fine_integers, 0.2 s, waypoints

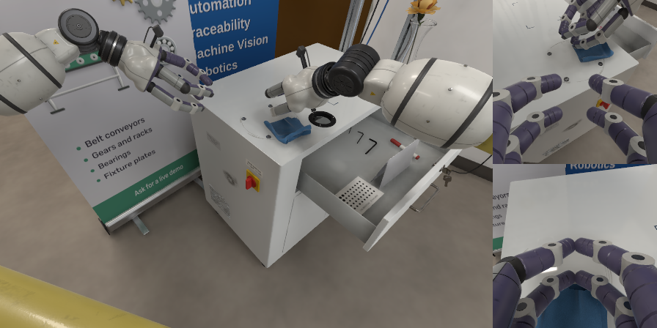R 924 136 923, 54 55 -64, 71 -70 0, 0, tips 29 -11 235, 29 12 235, -29 11 235, -29 -11 235. L 805 366 981, 35 -74 -58, -90 -43 0, 40, tips 29 33 235, 29 -33 234, -29 -33 234, -29 33 235. Camera 149 23 1402, 67 20 -71, 29 -96 0
92424,13598,92251,-23824,-9986,-11122,0,2938,-1060,23470,2948,1153,23544,-2948,1102,23507,-2948,-1118,23547,80539,36617,98086,20461,-12940,10600,4040,2943,3302,23482,2948,-3298,23444,-2948,-3289,23436,-2948,3292,23500

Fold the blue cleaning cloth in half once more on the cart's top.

91963,13045,92251,-23812,-9951,-11177,1258,2938,-2290,23472,2948,2193,23432,-2948,2181,23416,-2948,-2195,23453,80610,36573,98160,20461,-12940,10601,4141,2943,3304,23487,2948,-3300,23447,-2948,-3259,23428,-2948,3358,23511
